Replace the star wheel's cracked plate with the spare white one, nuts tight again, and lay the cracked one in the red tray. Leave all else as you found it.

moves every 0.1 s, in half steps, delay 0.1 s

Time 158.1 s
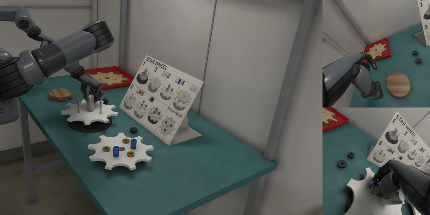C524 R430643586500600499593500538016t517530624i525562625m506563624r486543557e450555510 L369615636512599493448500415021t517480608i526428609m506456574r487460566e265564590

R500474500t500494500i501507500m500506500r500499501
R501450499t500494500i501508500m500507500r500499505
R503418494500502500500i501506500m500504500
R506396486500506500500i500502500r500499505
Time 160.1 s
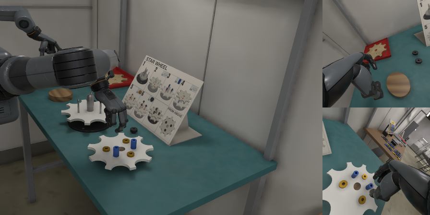C524 R469631496500600500577501436030t517523624i526570625m506570624r487540566e451558428 L369615635512599493448500415021t517480608i526428609m506456574r487460566e265564590

R504530490
hold
hold
hold
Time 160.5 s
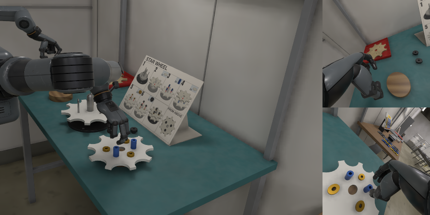C524 R471638492500600500573500432030t517523624i526570625m506570624r487540566e451559427 L369615636512599493448500415021t517480608i526428609m506456574r487460566e265564590

R500500500
hold
hold
hold
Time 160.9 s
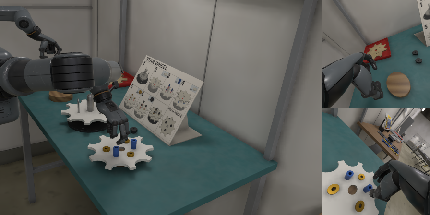C524 R471638492500600500573500432030t517523624i526570625m506570624r487540566e451559427 L369615635512599493448500415021t517480608i526428609m506456574r487460566e265564590

hold
R500516500
R500530503
R501534504
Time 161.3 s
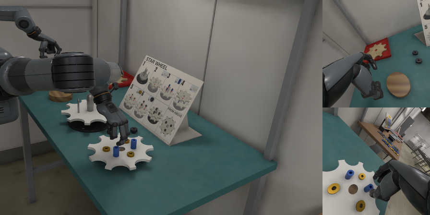C524 R471640492500600500573500432030t517523624i526570625m506570624r487540566e451559428 L368615635512599493448500415021t517480608i526428609m506456574r487460566e265564590

R500532503
R500530500
R500526500
R499516499e504496510
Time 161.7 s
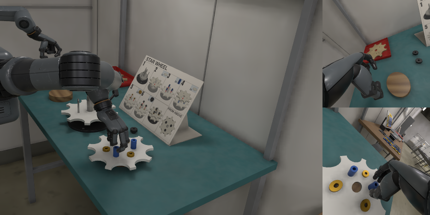C524 R471647493500600500573500432030t517523624i526570625m506570624r487540566e454560432 L369615636512599493448500415021t517480608i526428609m506456574r487460566e265564590

hold
hold
R500500500
hold
hold
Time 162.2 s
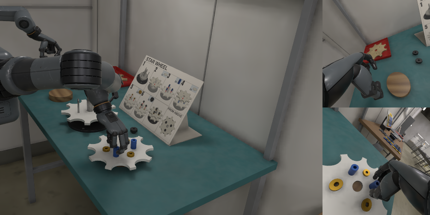C524 R471648493500600500573500432030t517523624i526570625m506570624r487540566e455559433 L369615636512599493448500415021t517480608i526428609m506456574r487460566e265564590

hold
Rt500506500i500495500m500496501
hold
Rt500506500i500495500m500495500
R500500497t500505500i500495500m500494500
Rt500505500i500495500m500494500
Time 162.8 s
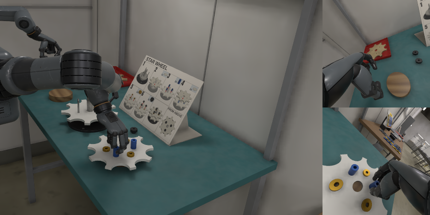C524 R471648493500600500573500432021t517528624i525566625m506567625r487540566e455559433 L369615636512599493448500415021t517480608i526428609m506456574r487460566e265564590

Rt500501500i500495500m500497500
Rt500502499
Rt501507498i500498499m500496498
Rt501513496i500497498m500494497r500500497
